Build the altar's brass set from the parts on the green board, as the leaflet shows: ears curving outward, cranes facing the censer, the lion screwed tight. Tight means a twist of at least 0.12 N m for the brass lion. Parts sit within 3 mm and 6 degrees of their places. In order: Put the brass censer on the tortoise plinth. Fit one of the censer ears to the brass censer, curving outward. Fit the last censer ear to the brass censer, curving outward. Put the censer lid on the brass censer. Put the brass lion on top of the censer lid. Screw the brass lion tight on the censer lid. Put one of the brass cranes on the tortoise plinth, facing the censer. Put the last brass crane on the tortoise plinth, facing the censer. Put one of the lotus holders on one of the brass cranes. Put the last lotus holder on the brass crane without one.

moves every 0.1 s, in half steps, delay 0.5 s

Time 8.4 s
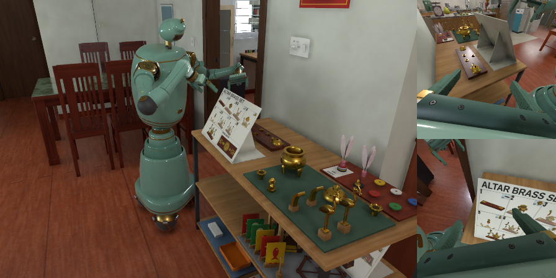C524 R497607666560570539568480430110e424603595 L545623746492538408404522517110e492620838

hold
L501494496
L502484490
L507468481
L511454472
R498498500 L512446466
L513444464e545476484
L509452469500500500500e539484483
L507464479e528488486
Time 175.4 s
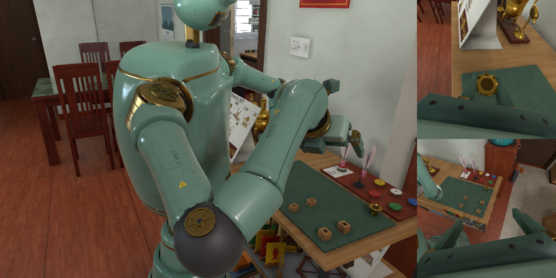C524 R567572408554570547578481440110e497563330 L553653543499561580600500502036e566574555

L525486541500476500500
L534480556500468502500
L542472572500468502500
L548466582500474500500
L551460586
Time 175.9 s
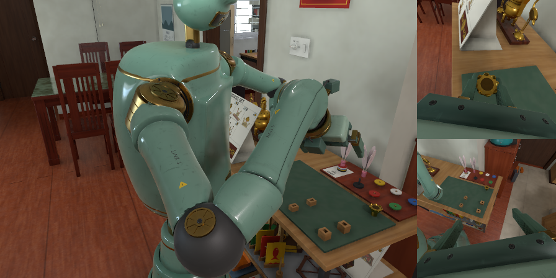C524 R567572408554570547578481440110e497563330 L554652544497560580600500503036e566573555

L551456588502504499500
L551452588502522499500
L551448588502534499500
L550446590504538499500
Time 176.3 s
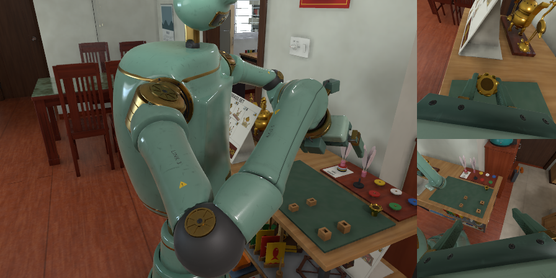C524 R567572408554570547578481440110e497563330 L563647558478560577596502527036e560564569

L550446590504538499500
L549444586502536499500
L545442585502530499500
L539438584502524499500
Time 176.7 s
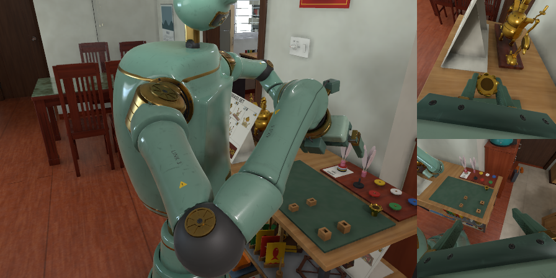C524 R567572408554570547578481440110e497563330 L574638577483560578598501521036e549556580

L536438583502518499500
L530442573500512498500
L522450561
L515464541
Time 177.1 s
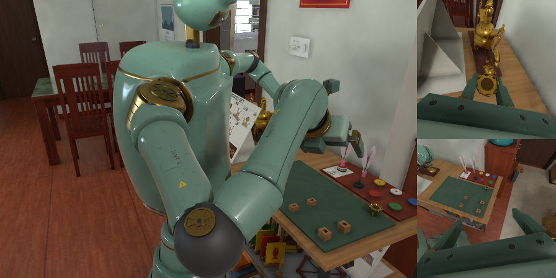C524 R567572408554570547578481440110e497563330 L584628594501559580600501498036e539551587

L510478525502502500500
L505488514
L502492507
hold
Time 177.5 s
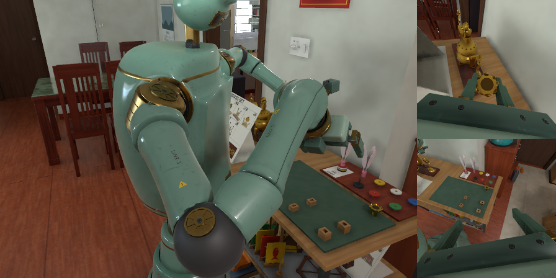C524 R567572408554570547578481440110e497563330 L593614613513559580599500485036e526545592

hold
hold
hold
hold
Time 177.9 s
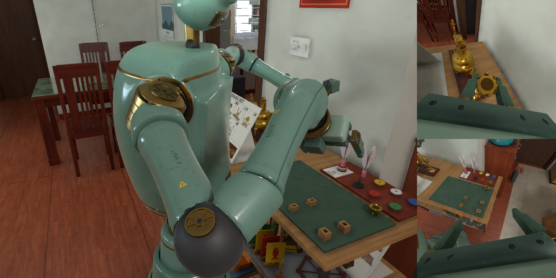C524 R567572408554570547578481440110e497563330 L595610618513558580599500484036e525545592

L494500509
L489500522
L479500536
L474502547498500500500
L474504547
L476506539
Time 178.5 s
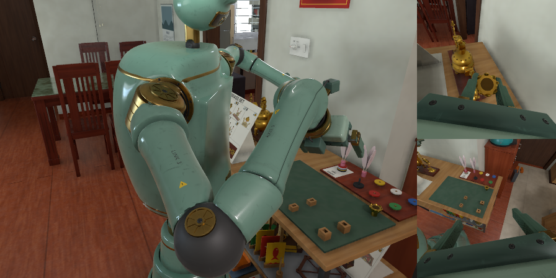C524 R567572408554570547578480440110e497563330 L595609618513558580599500483036e525545592

L484508525
L492506515
Le496504501
hold
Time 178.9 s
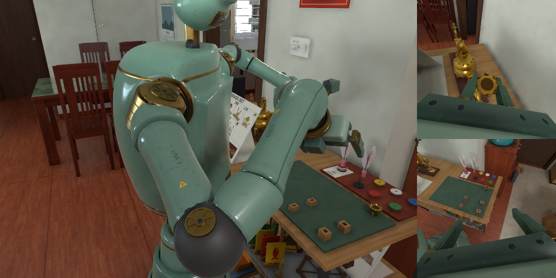C524 R567572408554570547578480440110e497563330 L591610627513559580599500484036e519543593

hold
hold
L500500500
L500504500501500502500
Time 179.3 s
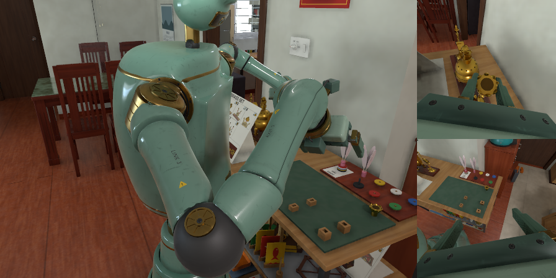C524 R567572408554570547578481440110e497563330 L588612632513559580599500484036e518543594

L498506500
L498508500
L500508500
L500508500
L498508500
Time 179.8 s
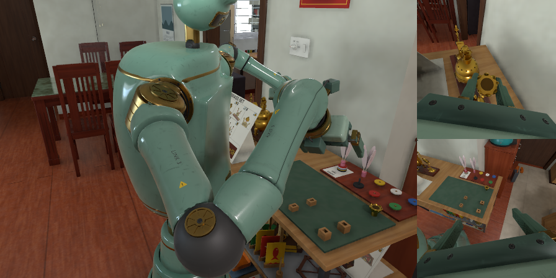C524 R567572408554570547578480440110e497563330 L588612632513559580599500483036e518543594

L498508500
L500508500
L500510500
L500508500
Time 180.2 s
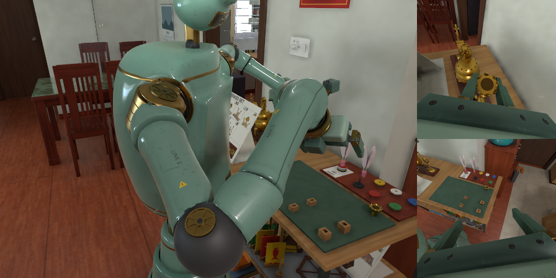C524 R567572408554570547578480440110e497563330 L588614632513559580599501483036e519544593

L500506500
L498506500
L500500500
hold
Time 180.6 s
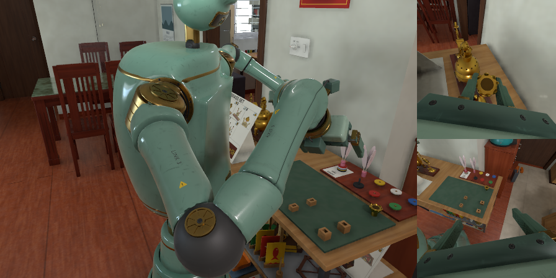C524 R567572408554570547578480440110e497563330 L588615632513559580599501484036e520544593

hold
hold
hold
hold
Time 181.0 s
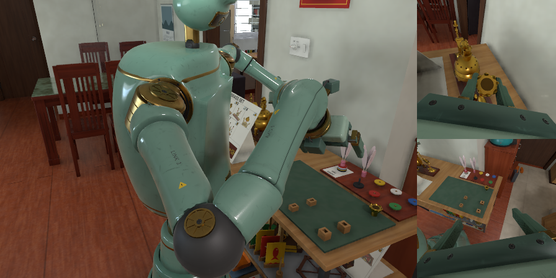C524 R566572408554570547578481440110e497563330 L588616632513558580599501484036e520544593

L500500500500500500524
L498500500
hold
hold
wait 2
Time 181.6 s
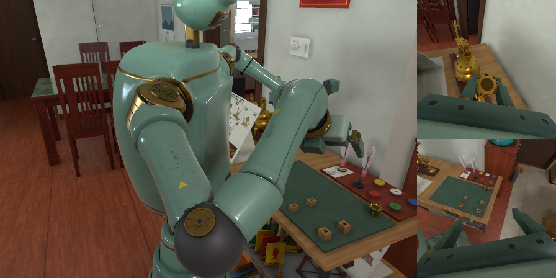C524 R567572408554570547578480440110e497563330 L588616632513559580599501483036e520544593

L499494496
L498486489
L496476481
L496470472
L502468459500506500500
L509474447500512500508
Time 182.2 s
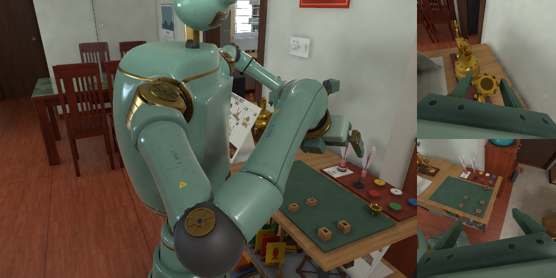C524 R567572408554570547578480440110e497563330 L588616632513559580599501483060e520544593

L519486430500520500500
L530500417500528500500
L540514405500536498500
L546522394500542498500
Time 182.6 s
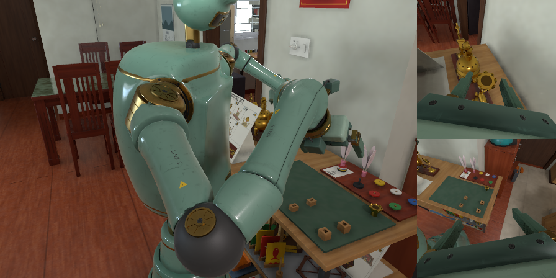C524 R567572408554570547578480440110e497563330 L587612628513559580599501483060e518543594

L550528389500546500500
L550532387500548500500
L546534386500546500500
L544536385500544500500
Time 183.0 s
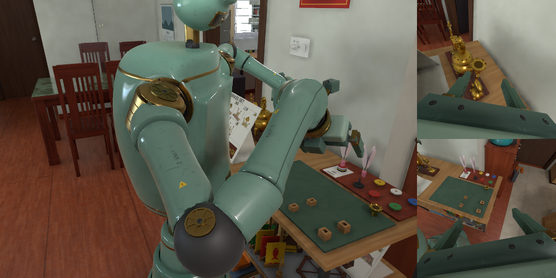C524 R567572408554570547578480440110e497563330 L592609610528559576594501465068e519543593

L544538385498544500500
L542542387498542500500
L540542386500542500500
L540542386500542500500e559528467
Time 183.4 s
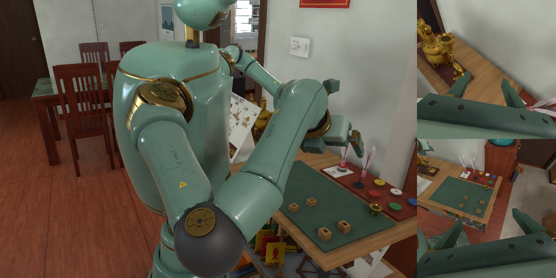C524 R567572408554570547578480440110e497563330 L602615585552558563577500436068e528546591

L540542386500542500500
L540540386500542500500
L536542385498540500500
L536542385498538500500
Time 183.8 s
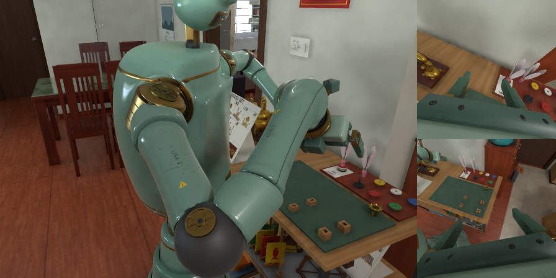C524 R567572408554570547577480440110e497563330 L610623563567558545556500417068e537551588

L537540388500534500500e555530443
L539540388500530500500e557528436
L541540391500524500500e553532426
L541542391498520501500e548534421
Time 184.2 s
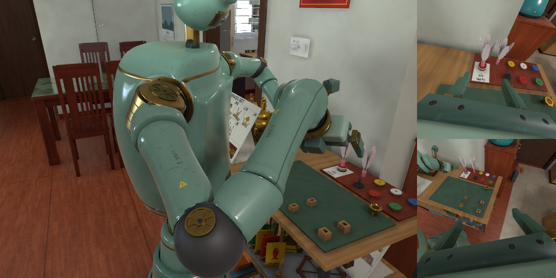C524 R567572408554570547577480440110e497563330 L618632538578558523528500404068e550558579

L542542393498518501500e543534414
L542540395500516500500e538534410
L537534406500512500500
L529528423500510500500
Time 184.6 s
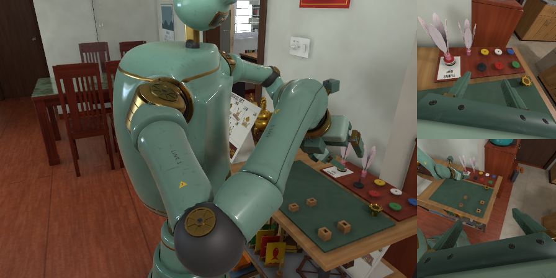C524 R567572408554570547577480440110e497563330 L626641513581558502503500400068e561565567

L521520447500508500500
L513512470
L508506485
L504502493
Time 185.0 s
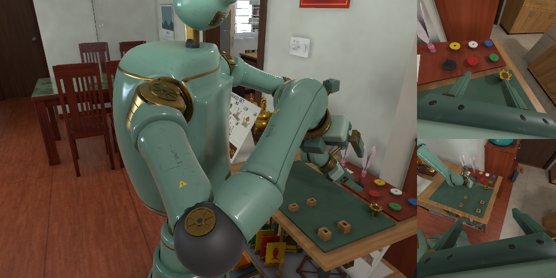C524 R567572408554570547577480440110e497563330 L635652486581558490488500401068e572574543

L503500497498502500500
hold
L500498502500500500500
L500498502
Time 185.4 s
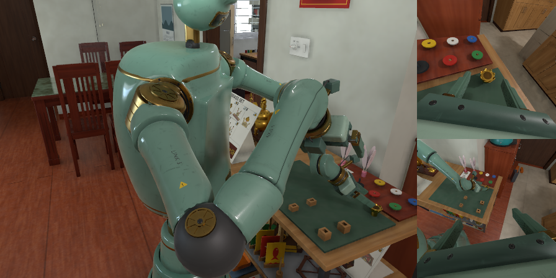C524 R567572408554570547578480440110e497563330 L639656476580558486483500401068e573577535

hold
hold
hold
hold
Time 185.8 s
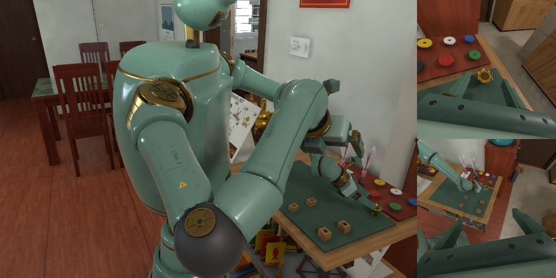C524 R567572408554570547578481440110e497563330 L640656475580558485482499402068e573577535

hold
L500500502
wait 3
L504506499
L511516498
L517526498
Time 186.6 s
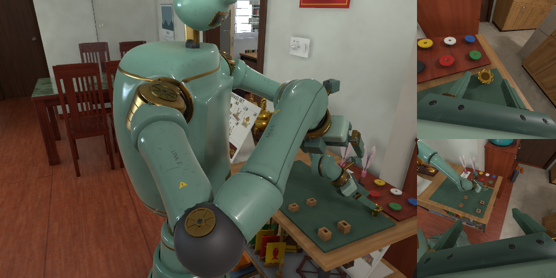C524 R567572408554570547578481440110e497563330 L640656475580558485482499402068e573577535

L521530497502500500500
L523530497
L521526497
L519524496
L515520497
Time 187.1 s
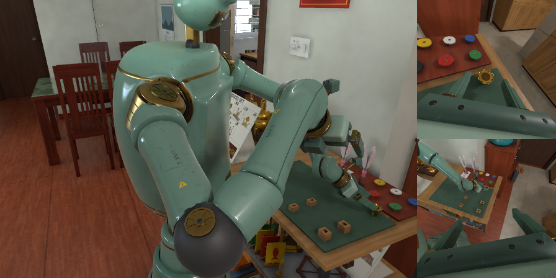C524 R567572408554570547578481440110e497563330 L642658475580558485482499402068e573579532

L511514498
L507508498
L504504499
hold
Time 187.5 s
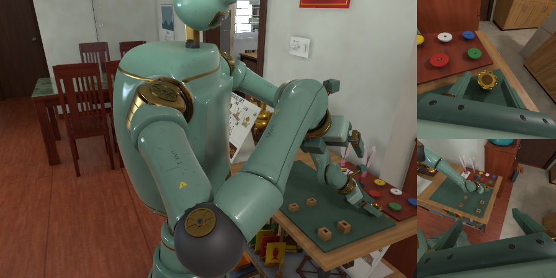C524 R567572408554570547577481440110e497563330 L646664474580558486482500402068e573582526

hold
L498498501500500500460
L500498502500500500460
L500498500500500500460
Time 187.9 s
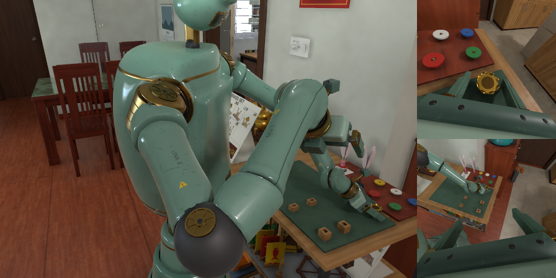C524 R567572408554570547578480440110e497563330 L649668474580558486482500402068e571585521

L500500500500500500463
hold
hold
hold
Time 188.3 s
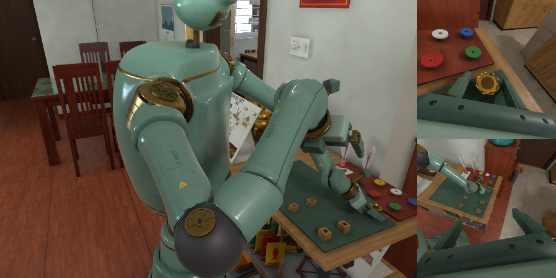C524 R567572408554570547578481440110e497563330 L649668474580558486482500402048e571585522

hold
L498494500
L498486500
L500472500
L500460500
L500452500e517464525
L500448500
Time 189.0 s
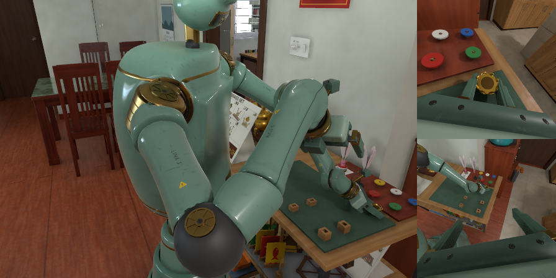C524 R567572408554570547578481440110e497563330 L649668474580558486482500402036e571585521

L500456500
L500468500
L500484500
hold
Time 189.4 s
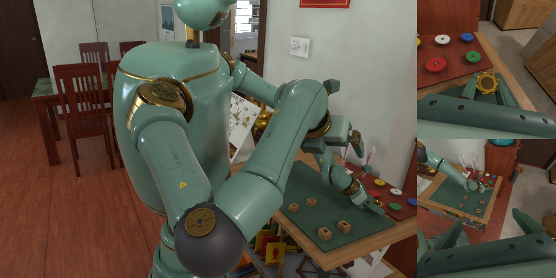C524 R567572408554570547578481440110e497563330 L649662474580558486482500402036e574580526

hold
L494496515500494500500
L486492534500488500500
L478486556499480498500
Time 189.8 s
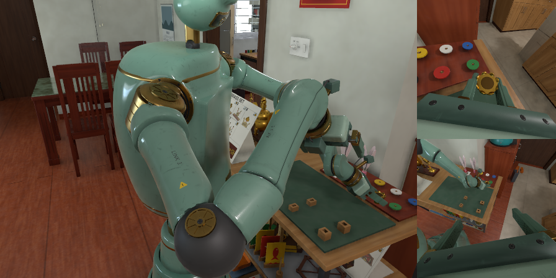C524 R567572408554570547578481440110e497563330 L649653474580558486482500402036e576575530

L471484577499472498500
L462482598500466500500
L457478611502460500500e479488563
L455476619502456499500e477486560
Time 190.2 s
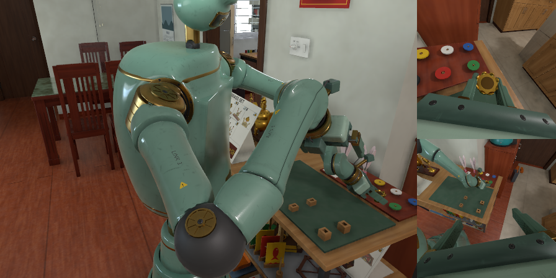C524 R567572408554570547578481440110e497563330 L649653475580559487484500401036e576575531

L452478620500456498500
L451478620500456498500
L451476620502456499500
L451476620502458500500
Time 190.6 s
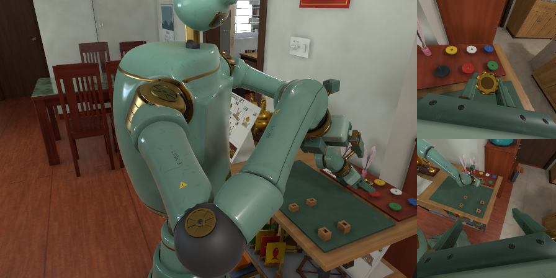C524 R567572408554570547578481440110e497563330 L643650491581558502503499400036e573574542

L451474618500462500500
L452466614500472498500
L453462610502482499500
L456456607502492500500
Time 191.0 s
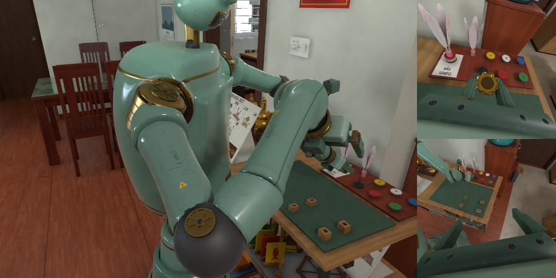C524 R567572408554570547578481440110e497563330 L633645517577558528534499406036e567571556

L459452603500500502500
L459448601500506500500
L459448601500508500500
L457448601500508500500
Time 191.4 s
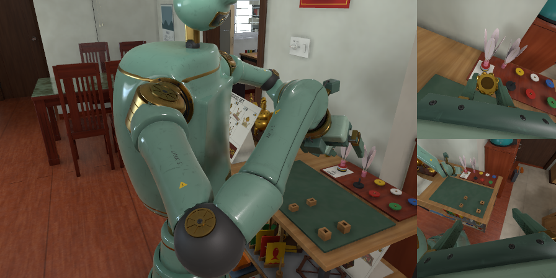C524 R567572408554570547578481440110e497563330 L622638545567557548559499419036e555564574

L460446599500510500500
L460446599498510500500e391444525
L460446599498510500500e391448515
L458448599500508500500e406452504
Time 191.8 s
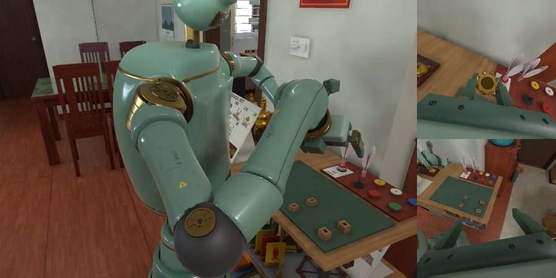C524 R567572408554570547578481440110e497563330 L615629565566557548559500419036e541555585

L458446599500508500500e417450496
L458448599500508500500e428450491
L458450599500506500500e444454486
L457460601498498500500e464464487
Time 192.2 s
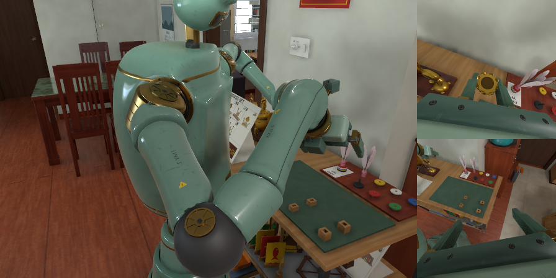C524 R567572408554570547578481440110e497563330 L605616589570558542552499415036e513539594

L457472603498488500500e480474491
L453488608500476500500e492492498
L450504613502464500500e508502502
L448516615500454500500e521512505
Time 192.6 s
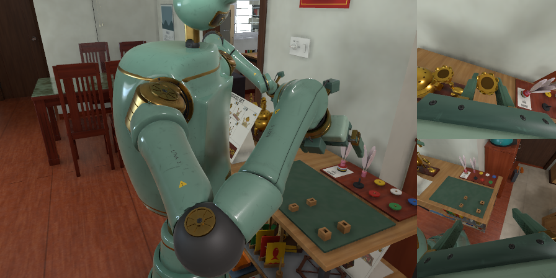C524 R567572408554570547578481440110e497563330 L598606608572558538547499412036e500530593

L448524615500448500500e533518508
L446528614500444502500e545520509
L445526610501444502500
L450524597502452500500
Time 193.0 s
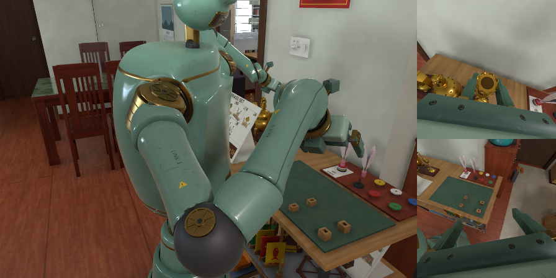C524 R567572408554570547578480440110e497563330 L587600635567558546557499418037e495525592

L458520578500460500500
L470514555500470502500
L482508533501480502500
L490506516502488500500
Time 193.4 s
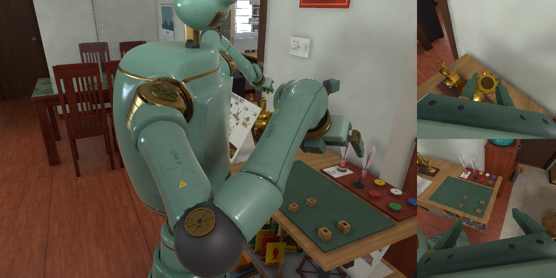C524 R567572408554570547578480440110e497563330 L578605657549558565581499441037e501528593

L494504509
L497502503500498500500
hold
hold
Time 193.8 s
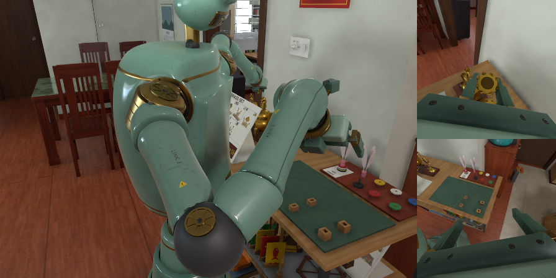C524 R567572408554570547578480440110e497563330 L569609675527559576594499467036e512533594

hold
hold
L494500509
L489500522
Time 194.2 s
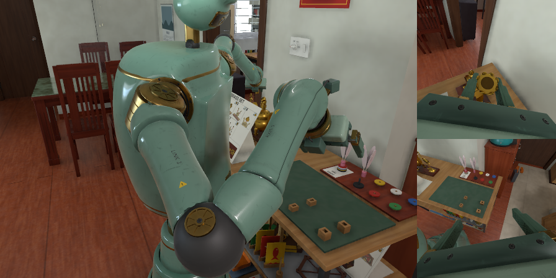C524 R567572408554570547578480440110e497563330 L568610678523558578596500472036e514534594

L480500538
L476502548498500500500
L478504548
L482506541
L490506526
